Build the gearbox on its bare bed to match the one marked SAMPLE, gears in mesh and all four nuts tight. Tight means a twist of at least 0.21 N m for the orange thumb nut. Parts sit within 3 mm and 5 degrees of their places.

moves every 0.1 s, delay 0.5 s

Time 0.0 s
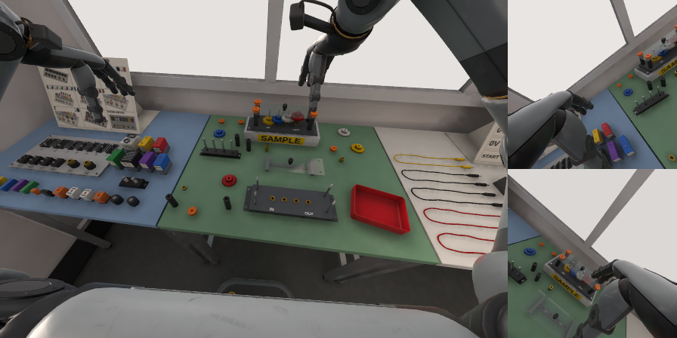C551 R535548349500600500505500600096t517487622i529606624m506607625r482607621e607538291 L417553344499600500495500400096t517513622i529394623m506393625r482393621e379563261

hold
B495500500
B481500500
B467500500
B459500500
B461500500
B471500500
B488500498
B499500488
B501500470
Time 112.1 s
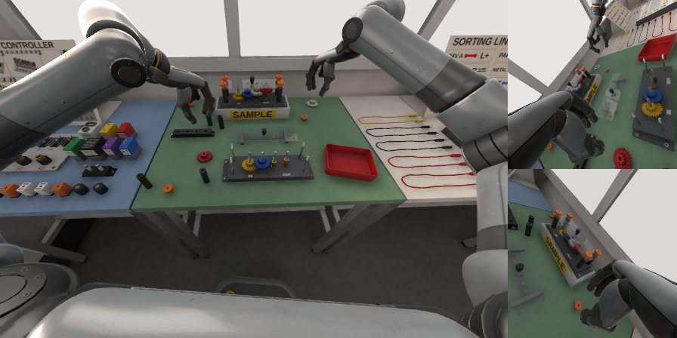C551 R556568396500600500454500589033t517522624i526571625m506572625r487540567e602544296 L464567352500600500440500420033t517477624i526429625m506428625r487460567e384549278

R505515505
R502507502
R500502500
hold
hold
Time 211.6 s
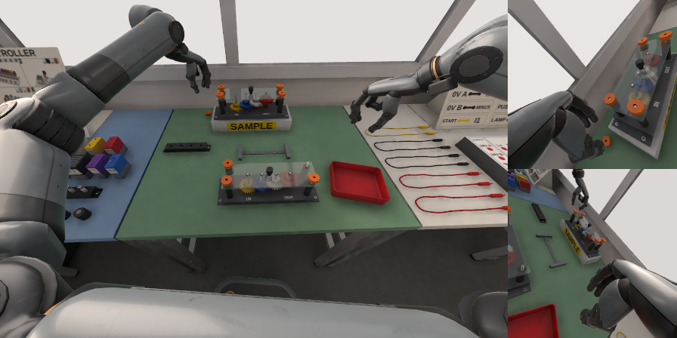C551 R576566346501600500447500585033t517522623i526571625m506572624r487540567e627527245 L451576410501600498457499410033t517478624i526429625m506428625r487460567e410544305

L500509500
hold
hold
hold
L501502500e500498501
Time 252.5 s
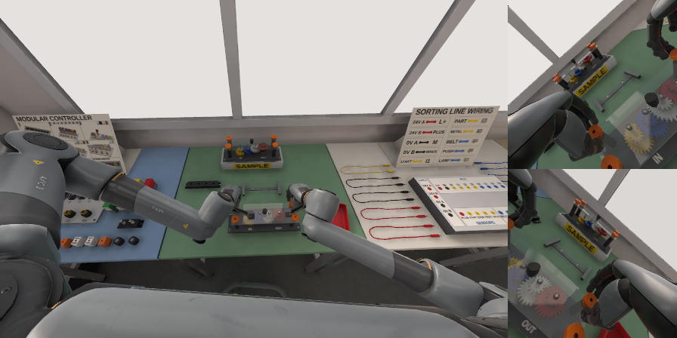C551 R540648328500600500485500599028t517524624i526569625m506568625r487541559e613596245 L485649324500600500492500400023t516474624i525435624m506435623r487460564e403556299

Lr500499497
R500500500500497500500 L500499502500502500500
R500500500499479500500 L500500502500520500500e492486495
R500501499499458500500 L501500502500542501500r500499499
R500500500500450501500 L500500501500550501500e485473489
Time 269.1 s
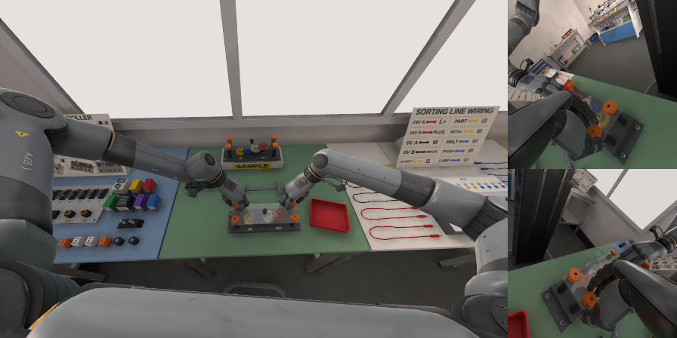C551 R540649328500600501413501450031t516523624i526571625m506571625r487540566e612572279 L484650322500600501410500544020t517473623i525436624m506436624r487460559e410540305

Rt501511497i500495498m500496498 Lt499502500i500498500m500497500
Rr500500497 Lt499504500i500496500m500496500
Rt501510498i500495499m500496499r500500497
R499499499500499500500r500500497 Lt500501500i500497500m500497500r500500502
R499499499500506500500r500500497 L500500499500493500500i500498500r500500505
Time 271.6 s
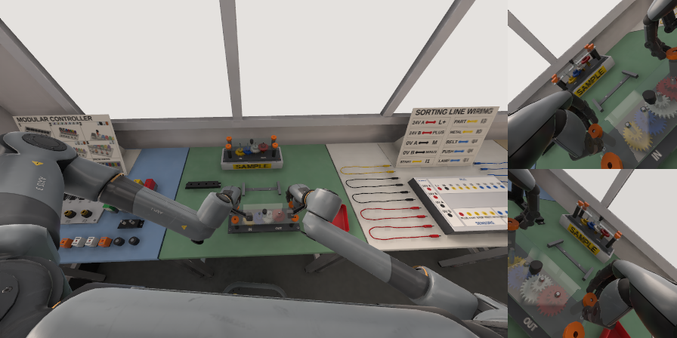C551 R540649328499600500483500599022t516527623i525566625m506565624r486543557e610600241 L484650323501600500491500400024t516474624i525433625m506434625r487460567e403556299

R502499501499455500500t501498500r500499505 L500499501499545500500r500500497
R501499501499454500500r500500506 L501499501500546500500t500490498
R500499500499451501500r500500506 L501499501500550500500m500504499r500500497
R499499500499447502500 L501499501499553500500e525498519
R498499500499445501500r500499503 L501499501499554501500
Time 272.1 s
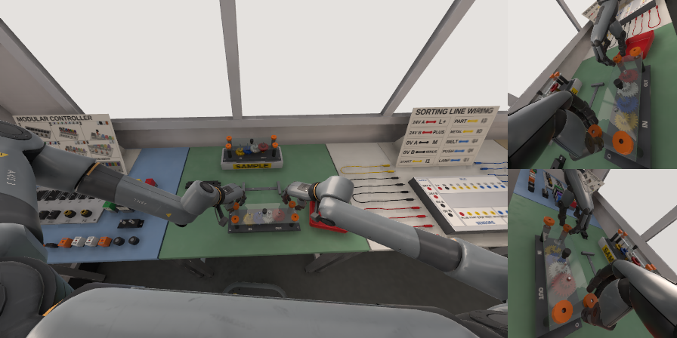C551 R539649328501600500422500562029t516524624i526570625m506569625r487542557e622580254 L485650323499600501427500432021t518473623i525435624m506436624r487460564e398545296

R498499500499444500500t500506500i500495500m500496500 L502499501500555501500r500499498
R499499499499444500500m500495500r500500501 L502499500500555501500
R500499499499452500500t500506500i499495500m500495500 L501499500500547501500t499494498i500502499m500502499r500500499
R500499499499474500500t500500499i499495500m500495500 L501500500500526501500t499499500i500501500m500501500r500501501
R499500499499500500500t500503499i500498499m500499499 L500500499500499501500t499501500i500499500m500499500
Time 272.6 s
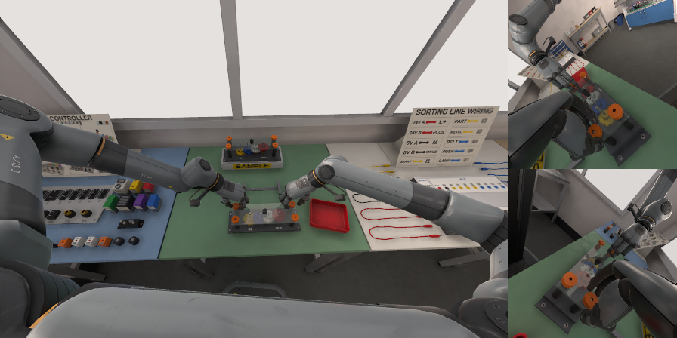C551 R540649328500600501403501477033t517522624i526571625m506571625r487541565e617572273 L484650323501600501401500517021t518473624i525436624m506436624r487460560e406540302

R499500499500528499500t501507498i500497499m500499499r500500498e515497486 L500500499500471500500t499502500i500499500m500498500
R500499499500548499500t501511497i500496498m500498498r500500497 L500500499500452499500t499502500i500498500m500497500
R500499499500554500500t502510498m500497499 L499500499500446499500t500502500i500497500m500497500
R500499499500554501500i500495499m500496499r500500497 L499500499500446499500t500503500i500497500m500497500
R500499500500553500500r500500497e526489466 L500499499500448498500m500496500r500500503
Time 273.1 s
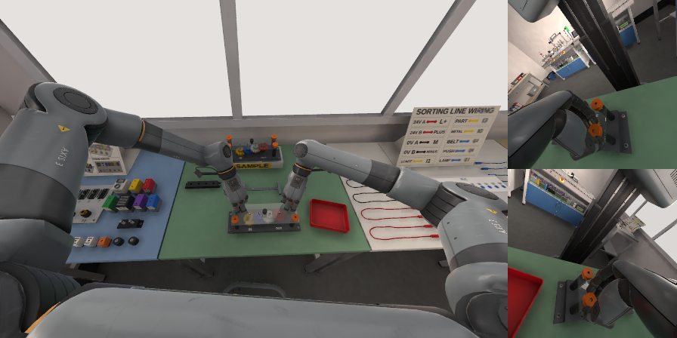C551 R540648328499600500452500412023t517527624i525567625m506565625r487540567e603575287 L484650322501600501446500584021t519473624i525434624m506436624r487459558e422541310

R500500500500551500500 L500499500500450498500t499501500r500500505
R499500499501547501500r500500497e515504464 L499500500500452499500r500500505
R499499499501545501500e508519461 L499500500501454500500i500499501r500500504
R499499499501545500500 L500500499501455500500r500500503
R499500500501547500500t504509498r500501497 L501500499500454499500i500499500
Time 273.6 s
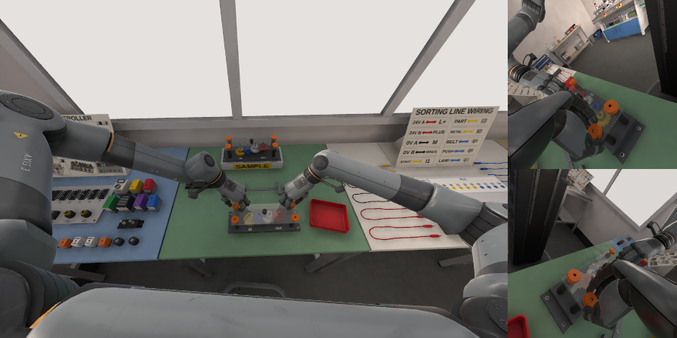C551 R540649328501600500404501473021t516528623i525566624m506565624r487540563e615574273 L484650323499600500402499519028t518476624i526431624m506433624r487460559e406540302

R499500500501549500500 L501500500501452499500
R498499499501552500500 L500500500501448500500e513530510
R500499500501547499500t503506499i500497499m500498499 L500500499501454500500
R500499501501527499500t500501500i500499500m500499500r500500501 L501499500501475501500
R499500501501509499500t499499500i500501500
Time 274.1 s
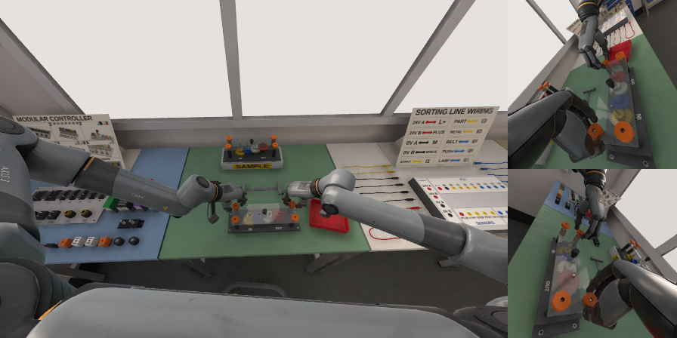C551 R540649328501600499418501558021t514528623i525566625m506565624r487540559e622578255 L484650323500600500424500435032t517478624i526429625m506430624r487460565e398544296

Rt499499500i500502500m500501500
Rt500499500i500503500m500502500 L501500500
Rt501498500i500503500m500504500
Rt501497500i500503500m500504500
hold
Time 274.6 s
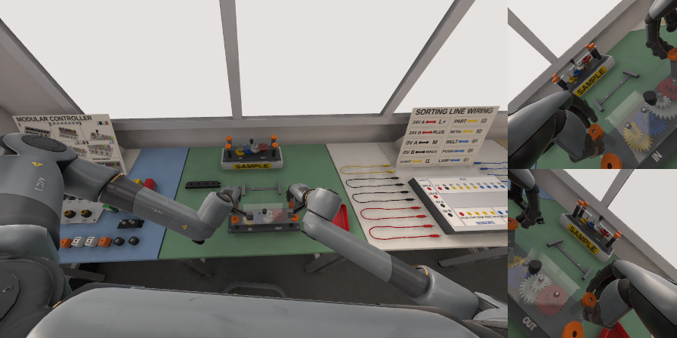C551 R540649328499600500483500599021t514528623i525566625m506564624r487541557e610600241 L484649323500600500492500400032t517477624i526429624m506429624r487460566e403557299

Rt501498500m500502500r500499503
Rt502499500m500502500r500499505 L500500500
Rr500499506
Rt502500500r500500505
Rr500500504
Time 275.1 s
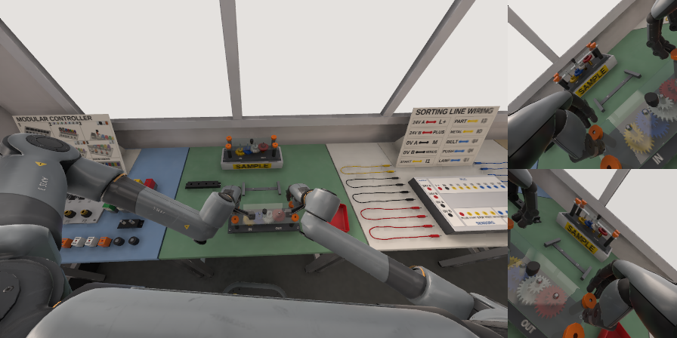C551 R540649328500600500485500599028t514524623i526570625m506568624r487541558e609601241 L485649324500600500492500400032t517477624i526429624m506429624r487460566e403557299

hold
R500500499500499500500 Lt500498500i500501500m500501500
R500500499500485500500 Lt500494500i500504500m500504500
R500500500500467500500
R501500500500457500500 Lt499499499i500504500m500504500
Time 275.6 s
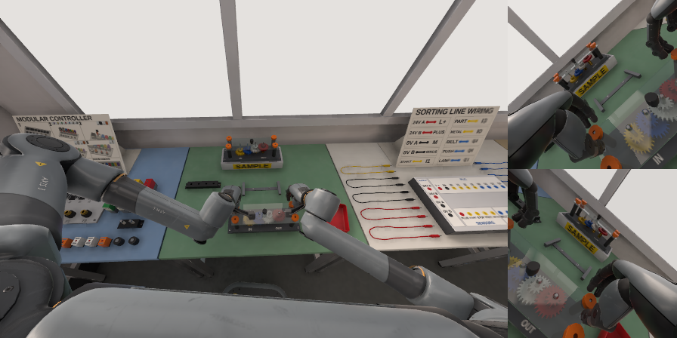C551 R540649328500600500485500599032t516523623i526571625m506570624r487540564e609601241 L485649324500600500492500400032t517477624i526429624m506429624r487460566e403557299

R501500500499455501500 Lt500501499i500504500m500504500
R501499501499455501500 Li500504500m500504500
R501499502500455501500 Li500504500m500504500
R501499501500456501500e500470536 Li500505500m500504500
R501499500499456501500 Lt500500501i500499500m500504500
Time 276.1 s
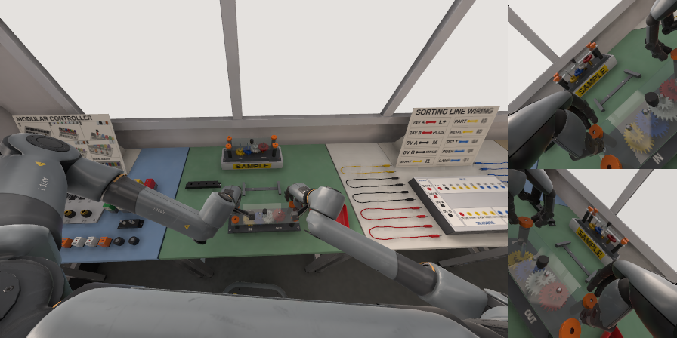C551 R540649328501600500461500592032t517523623i526571625m506571624r487540566e615595244 L485649324500600500492500400026t517475624i525432624m506432624r487460566e403557299

R499498500499455501500 L500500499t500496500i500501500m500501500
R498497500499455501500 Lt501483496i499507497m500506497r500499498
R498498499499469501500 Lt502476493i499512496m500509495r500500497
Lm500510495
Lt502478493i499512496m500511495r500500497
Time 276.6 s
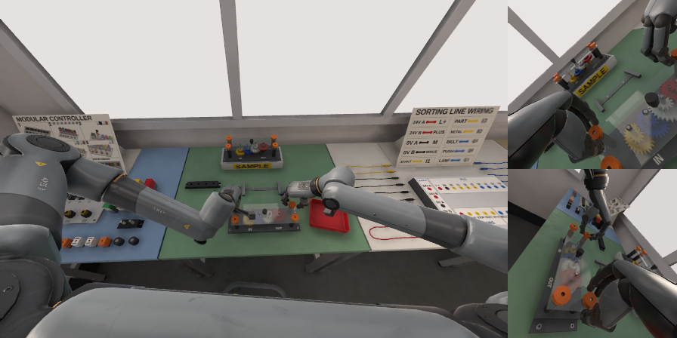C551 R540649328501600501405501532032t517523623i526571625m506571624r487540566e622573261 L485649324500600500492500400023t517477623i525437625m506438624r487460566e403557299

R500499500500500500500 Lm500511496r500500497
Rt500502500i500498500m500499500 L500500500500501500500
Rt500505500i500495500m500496500 L500500500500508500500r500500497e497493499
L500500500500516500500
Rt500504500i500495500m500496500 L500500500500521500500
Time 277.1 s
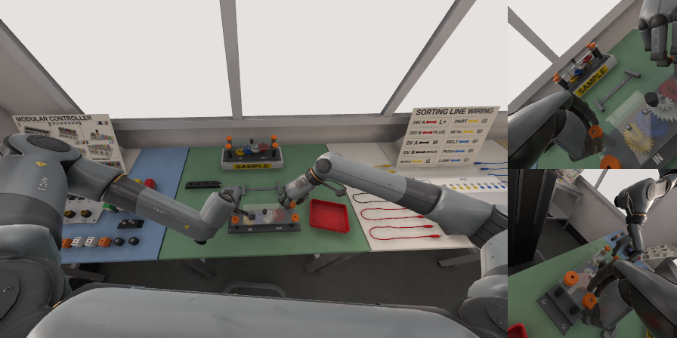C551 R540649328500600500404500472032t517523623i526571625m506571624r487540566e616573273 L485650323500600500492500400019t517474623i525438624m506439624r487460564e403557299

Rt500499500i500495500m500496500 L500500500500523500500t502475492i499514496m500512495r500499498
Ri500495500m500496501 L500500500499523500500t502472490i499515495m500513494e493486495
Ri500500499m500496501 L500500500499522500500t501469488i499517494m500514493r500499498
Ri500501500m500495500 L500500500500522500500r500499499
Rm500497500 L500500500500522500500r500499499
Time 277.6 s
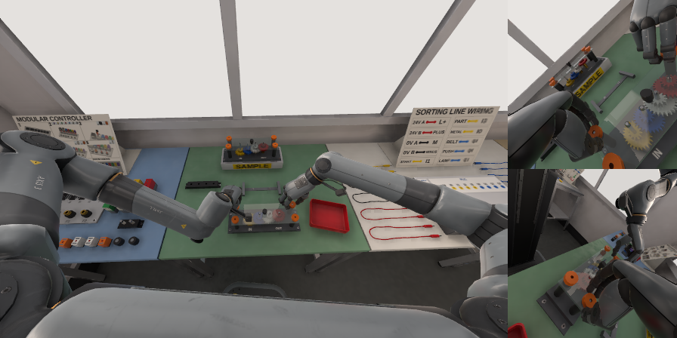C551 R540649328500600500404500472025t517526624i525567625m506568624r487540566e616573273 L485650323500600501480500402019t518473623i525438624m506439624r487460560e402555298

Rt501511498i499493499m500495498r500500499 L500500500500522500500r500499499e499487500
Rt502521494i499488496m500491495r500500497 L500500500500523500500
Rt503526492i499486496m500488494 L501500500499523500500
Rt502522493i499488496m500489495r500500497 L500500500499523500500
Rr500500497 L500500499500523500500t498470489
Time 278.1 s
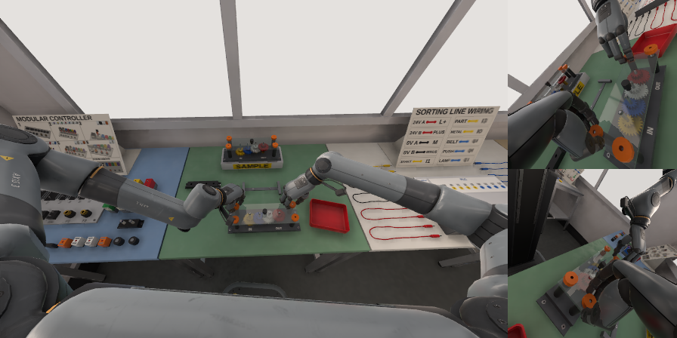C551 R540648328500600500404500472023t517524624i525565625m506563625r487540566e616573273 L485649323500600501442500419018t520473623i525437625m506440624r487458557e398548295

Ri499488496 L501500499500522500500
Rr500500497 L500500499500517500500t496470489
L500500499500512501500
Rr500500497 L500501499500509501500
L500501499500508500500t495470488i499518493
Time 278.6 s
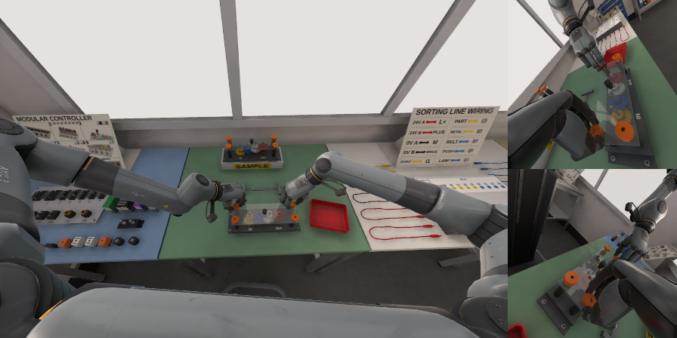C551 R540649328500600500404500472019t517527623i525563625m506562624r487540563e616573273 L485650323500600500413500450017t521473623i525437625m506441624r486457556e398543295

L500500499500508500500
Rr500501499 L500501499499508500500
L500501499500509500500t494470488m500512494
Rr500501499 L500500499500509500500
Rr500501499 L500501499500509500500
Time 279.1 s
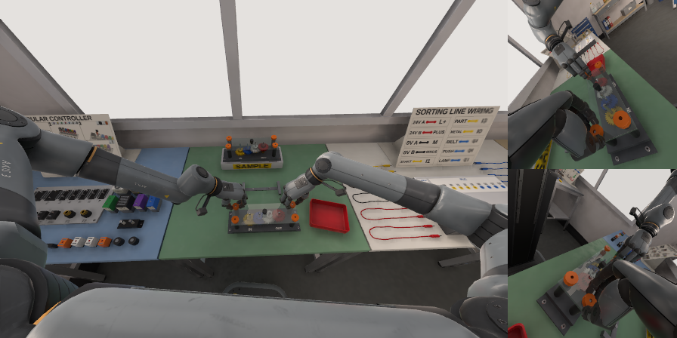C551 R540649328500600500404500472019t517527623i525564625m506562625r487540559e616573273 L484650323500600501403500476017t521473623i525437625m506441624r486457556e400541297

L500500500500500500500t493470488
hold
hold
hold
hold
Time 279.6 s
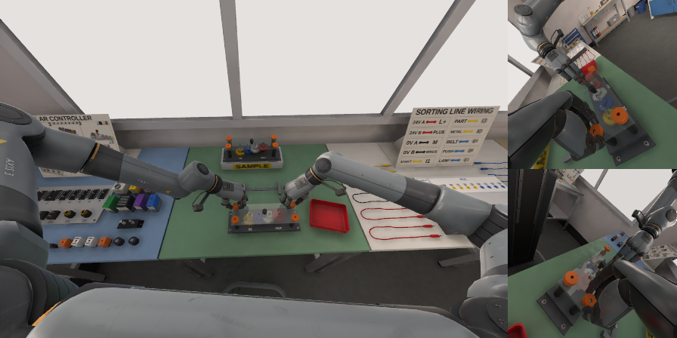C551 R540649328500600500404500472019t517527623i525564625m506562625r487541557e616573273 L484650323501600500401501490018t521473623i525437625m506441624r486457556e402540299

R500500500500509500500 Lt498475491i499516494
R500500500500519500500 Lt497488497i500508498m500506498
R500500500500522500500 Lt499500500i500499500m500499500
R500500500500522500500t504522493i499487496r500501500 Lt499501500
R501500500500523500500t506526492i499486496m500486494 Lt499501500i500498500m500498500
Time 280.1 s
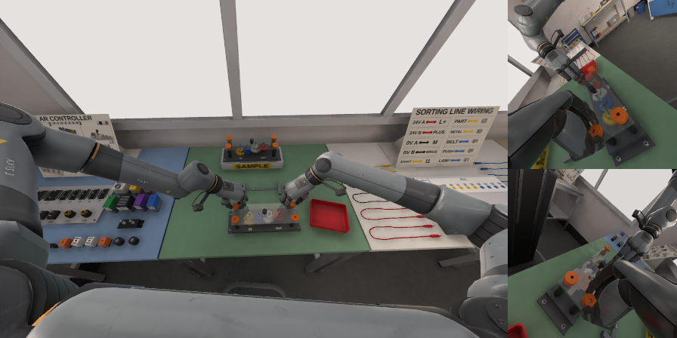C551 R540649328500600500404500472019t517527623i525564625m506562625r487542557e616573273 L484650323501600500401501489018t519472623i525437625m506440624r486457556e402540299

R501500501500523499500t507529490i499485495m500485493 L500500500500499500500t499501500i500498500m500498500
R501500501500523499500t508530489m500484492 L500500500500491500500t500503500i500497500m500496500
R501500501501522500500i499485494 L500500500500484501500t498495499i500503499m500501500r500502510
R501500501501516500500 L500500500500487501500t499485497i499509498m500507498r500502508
R501500501500511500500 Lt500475493i499513496m500512496r500501504
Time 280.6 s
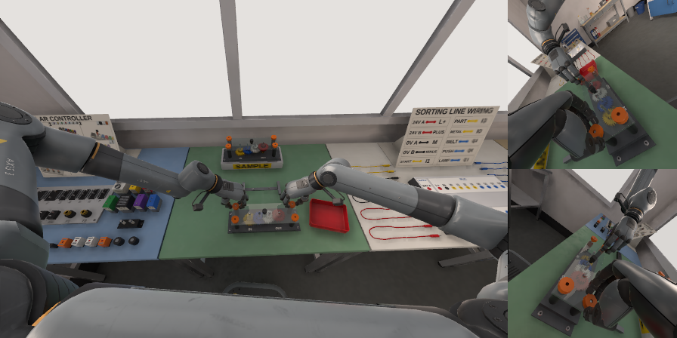C551 R540649328500600500400500507019t513527623i525562624m506562625r486543557e619572268 L484650323501600500401501489022t520475624i525435625m506438624r486457556e402540299

R501500501500509500500 Lt502475492i499513496m500512495r500500497
R502500501500508500500t511531489 Lt502478493i499511496m500510495r500500497
R502500501500508500500 Li499511497m500510496r500500497
R502500501501508500500 Lr500500497
R502500501500508500500
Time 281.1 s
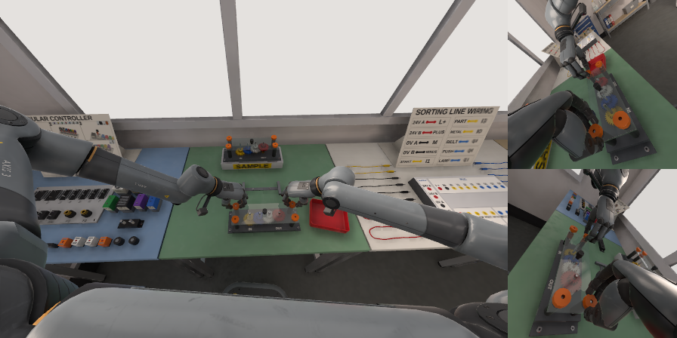C551 R539649328500600500409500541018t512527623i525562624m506562625r486543557e622572261 L484650323500600500404500473020t518473623i525435624m506437624r487459564e401540298

R502500501500508499500
R502500501500508499500t511531488 Lr500499499
R502500500500509500500
R502500500500509500500 Lr500499499
R502500501500508499500 Lt503477492i499512496m500511495r500499499
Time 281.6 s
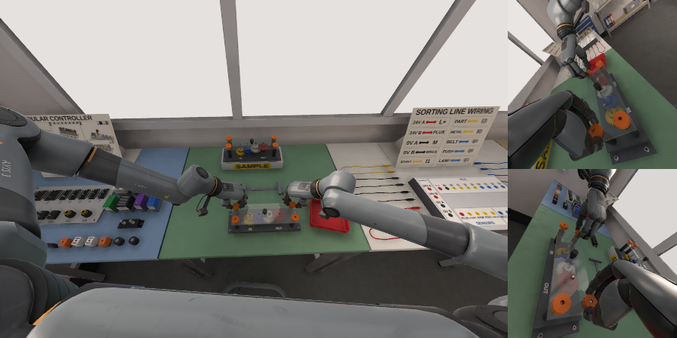C551 R540649328499600500416499554018t513528623i525562624m506562625r486543557e623575257 L484650323500600500404500473019t518472623i525436624m506438624r487459559e401540298

R502500501500508499500 Lt503474491i499514496m500512495r500499499
R502500501500509500500t512530488 Lt503475492i499513496
R502500501500509500500 Lt502479493i499512496m500510495
R502500500500508499500 Lt503476492i499513496m500511495
R502500500500508499500e498506496 Lt502477492i499512496
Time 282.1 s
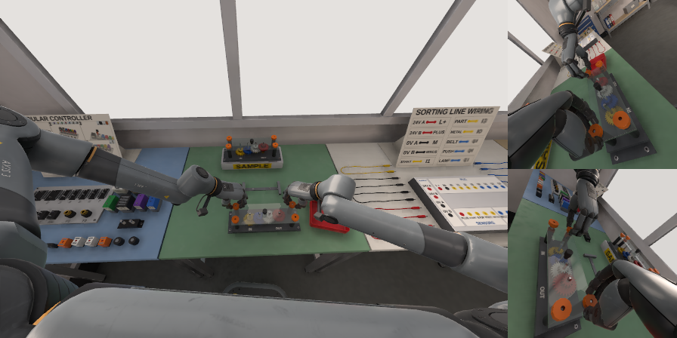C551 R540649328499600500424499565018t513528623i525562624m506563625r486543557e622578254 L484650323500600500404500473019t518472623i525436625m506438624r487458557e401540298

R502500501500509500500 Lt502478493i499511497m500510496
R500500500500498500500 Lt502477492i499512496
hold
hold
hold
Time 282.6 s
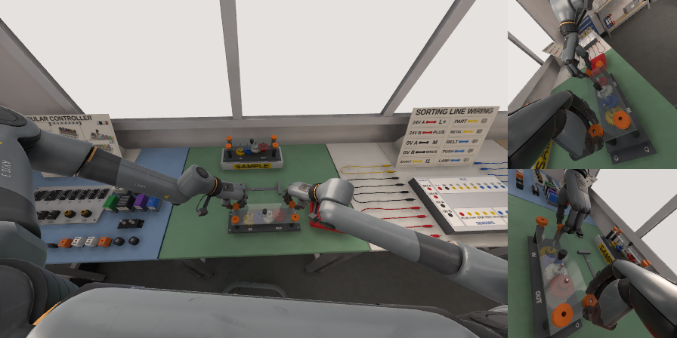C551 R540649328500600500434499575019t515528623i525563624m506563625r486543557e621583250 L484650323500600500404500473018t518472623i525436625m506438624r486457556e400540298

hold
Rt508522493i499489496m500488495 L501500500500509500500t503474491i499513496m500512495
Rt502507499i500497499m500496499 L501500500500518500500t503471489i499515495m500513494
Rt500499500i500501500m500501500 L501500500500522500500t503469488i499516495m500514494
Rt500499500i500502500m500501500 L501500500499522500500m500512494
R501500500t501499500i500502500m500502500 L500500499499522500500
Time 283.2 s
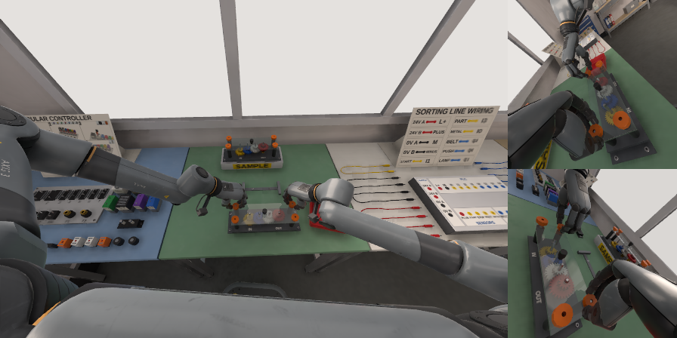C551 R539648328500600501433499574019t516528623i525562624m506563625r486543557e621582251 L484650323500600500404500473019t518472623i525436624m506438624r486457556e400540298

Rt501498500i500502500m500502500 L500500498500521500500
Rt501495500i501506500m500507500r500499502 L501501497500516500500t497470488i499519493m500510495
Rt501495500i501507500r500499505 L500500496499511500500
Rt501498500i500505500m500504499r500499505 L500500496499509500500
Rt501501500r500499505 L500500496500508501500
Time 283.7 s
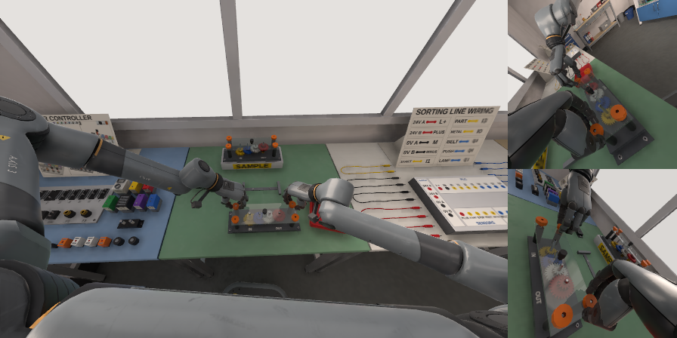C551 R540648328500600500433499574023t515525623i525564624m506565625r486543557e621582251 L484650323500600500400500505018t523472623i525435625m506441624r486457556e405539301

Rr500499505 L500500496500508501500
Rr500499504 L500500496499508500500
Rr500499503 L500500496499508500500
L500500495500509500500t496471488m500507496
L500499499500498500500
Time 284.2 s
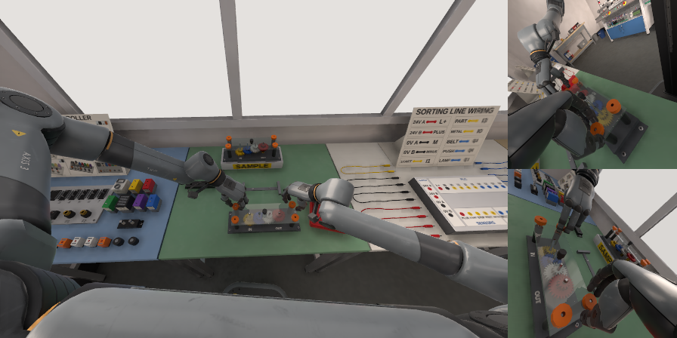C551 R540648328500600500433499575034t516521623i526572625m506571625r487542561e621582250 L484650323500600500404500528016t522471623i525433625m506442623r486457556e409539303

hold
L499499498t504473490i498521493m500505498
hold
Lt506474489i498522492
R500498500 Lt504484495i499513496m500504498
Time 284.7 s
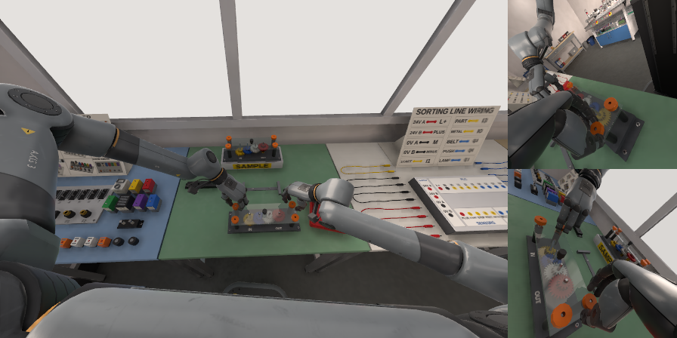C551 R540648328500600500433500575033t517522623i526572625m506571624r487540566e621582250 L484650324500600501408500540016t520470623i525433625m506443623r486457556e411539305

R500493499 Lt500497499i500502499m500501499
R500487498 Lt499501500i500499500m500499500
R500484496 Lt499501500i500499500m500499500
R500485491500501500500 Lt500501500i500499500m500498500
R501489479500503500500 Lt500502500i500498500m500497500
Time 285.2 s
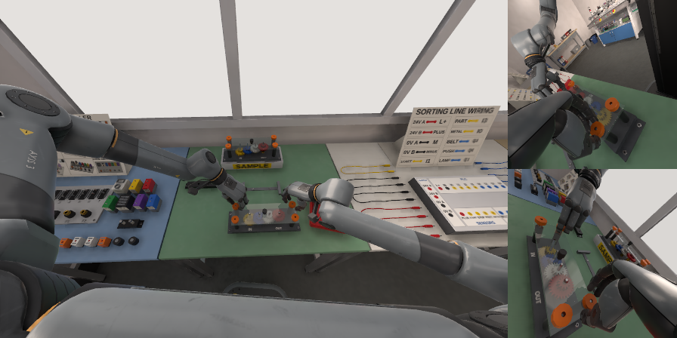C551 R540648328500600500433499575033t517522623i526572625m506571624r487540566e621582250 L484650324500600500406500535014t514468622i525433625m506443623r486457556e410539304

R502496471500504500500 L499497498t501507500i501494499m500489500r500501503
R501505471500504500500 L499490497t502506501m500486501r500502506
R501512478500503500500 L500484500500499500500i500498500m500487501r500503507
R500513488 L501482505500496500500i500503500m500495501r500501506
R500511497 L501482511500492500500t501501500m500500501r500500504
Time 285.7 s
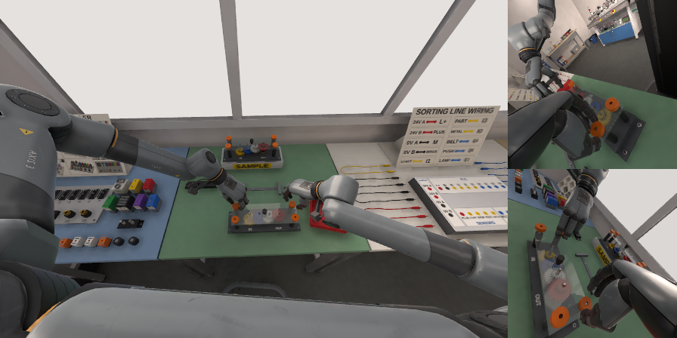C551 R540642326500600501434499575033t517522623i526572625m506571624r487540566e623579249 L484650324500600500406500535018t514471623i526430625m506442623r486457556e410539304

R500509501499500499500 L501485515500487500500
R500506500 L501489517500484499500m500502500r500500502
R500503500500500500500 L501492515500482499500
L501494511500482500500
L500495508500483500500
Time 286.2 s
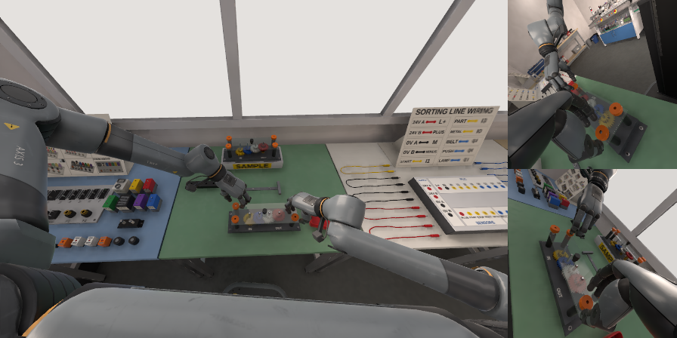C551 R540645314499600501438499579033t517522623i526572625m506571624r487540566e624579240 L484644325500600500405500533034t516477624i526426625m506427624r487460564e409535304

L500496506500483500500
L500497503500485500500
L500498500501487500500
L500499497501487500500
L500499495500485500500
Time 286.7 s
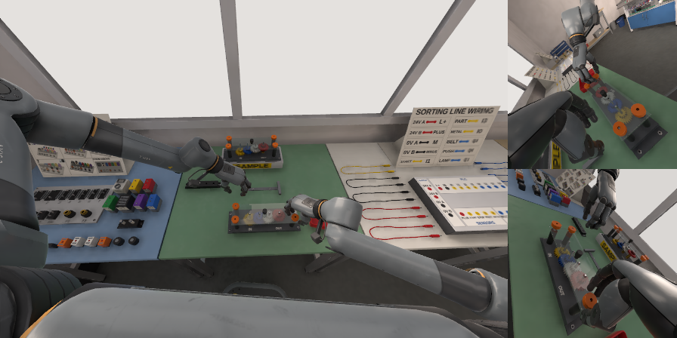C551 R541648314500600500438500579033t517522623i526572625m506571624r487540566e624581239 L485638332500600500400500504033t516478623i526429625m506429624r487460567e406531301

L499500492500483499500
L499501489500482499500
L499502485500482500500
L499503481500483500500
L500504478500483500500
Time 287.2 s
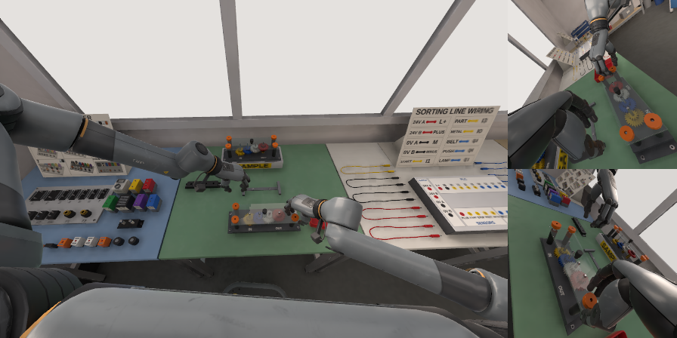C551 R541648314500600500438500579033t517522623i526572625m506571624r487540566e624581239 L485637334500600500403500475032t516478623i526429625m506429624r487460567e404529298

L500506475500482500500e491515495
L500508472500482500500e490522495
L500510472500483500500e490529495
L500514473500485501500e494532498
L500516477500488501500e501528502
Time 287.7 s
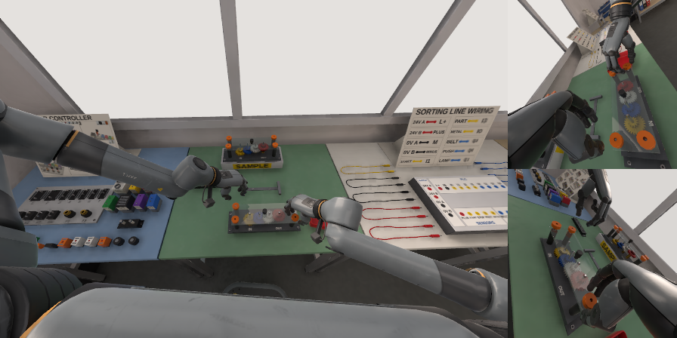C551 R541648314500600500438500579033t517522623i526572625m506571624r487540566e624581239 L484637327500600500417500445032t516478623i526429625m506429624r487460567e400529295

L501515486501493500500
L501512494
L500510498
L500507500
hold
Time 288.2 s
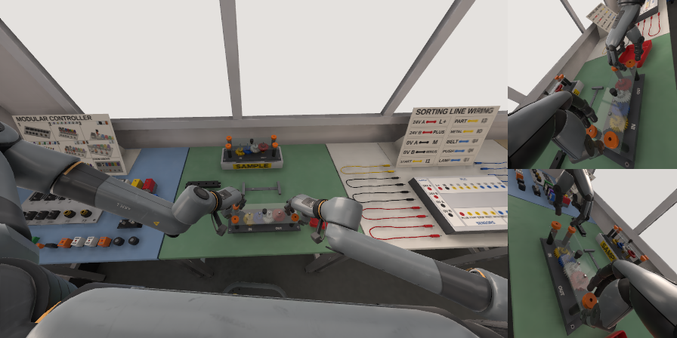C551 R541648314500600500438500579033t517522623i526572625m506571624r487540566e624581239 L485642313500600499439500421032t516478623i526429625m506429624r487460567e396542293

hold
hold
L499500501t500496500i500504500m500504500
R500499499500501500500 L499500502m500505500
Lt500496500i500504500
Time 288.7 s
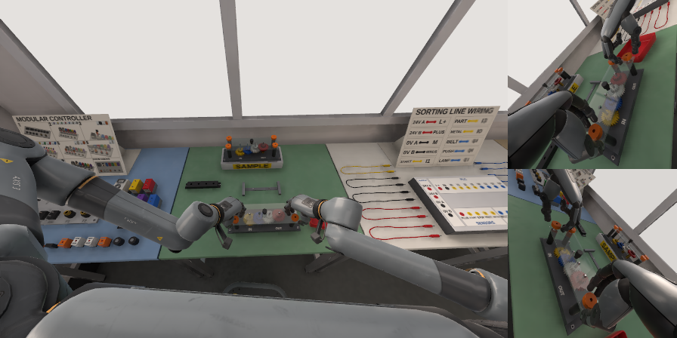C551 R541648314500600500438500579033t517522623i526572625m506571624r487540566e624581239 L485648309500600500444500417032t516478623i526429625m506429624r487460567e397549294

R500500500500497500500 L500500500500503500500t500496500i500505500m500505500
R499501500500480500500 L501500500500518500500t500496500m500504500
R500501500500464500500 L501501500499535500500t501499500i500501500m500500499e498479498
R501499501500459500500 L500501500499542500500t501495499i500501499m500500499r500500498
R502499502499459500500 L499500500499541501500t501491498i500503499m500502499r500500497
R502499501499460500500 L500500500499540501500t500490497m500503499
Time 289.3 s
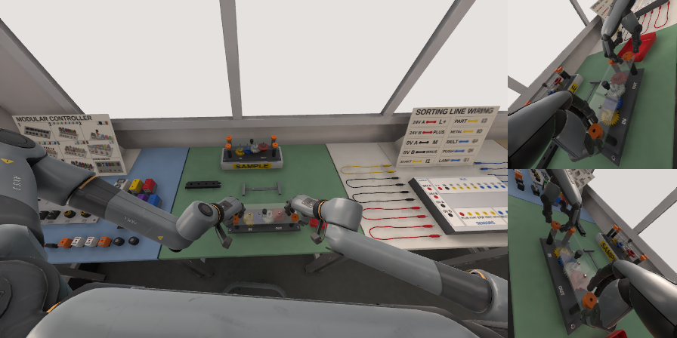C551 R540648314500600500439500579033t517522623i526572625m506571624r487540566e624581239 L485648309500600500443500417025t516474623i525433625m506434624r487460567e396549294

R500499500499457501500 L501499500499543500500t500491498i500506499m500505499r500500497
R499499500499453501500 L501499500499547500500r500500497
R499498500499449501500 L501500500499551500500t500491498
R499499500499446501500 L501500500500553501500r500500497
R499499500499444500500 L500499500500555501500m500503499
